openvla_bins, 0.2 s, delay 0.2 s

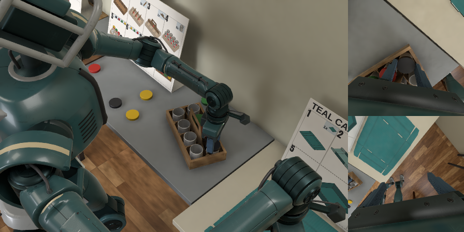R 195 247 843, -1 69 73, 8 73 -68, 110. L 127 87 1379, -1 69 73, -44 65 -62, 46. Base. Camera 1124, 1 -69 -73

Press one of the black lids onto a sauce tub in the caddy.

128 128 128 128 128 128 255 128 128 128 128 128 128 141 128 128 128
